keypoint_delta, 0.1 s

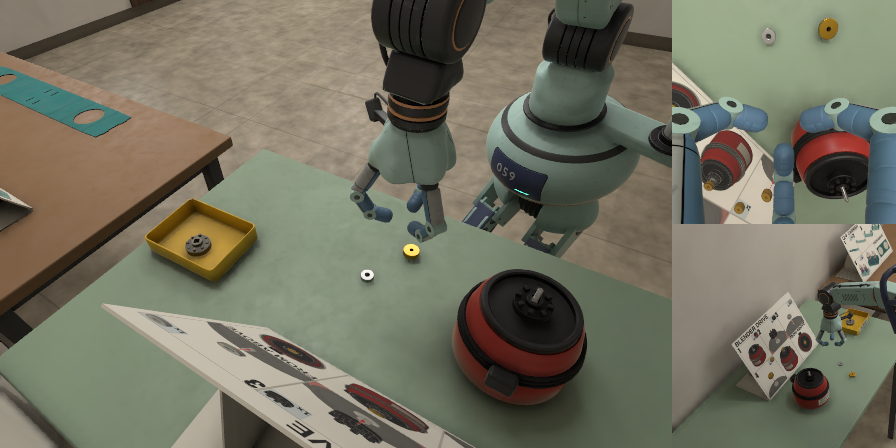R 75 369 368, 0 100 0, 99 0 -11, 30, tips 0 -23 132, 20 11 132, -20 11 132. Camera 537, -3 71 70, 100 4 0

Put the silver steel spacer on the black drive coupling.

R478532518504500500495500500t500501500i499500500m501500500
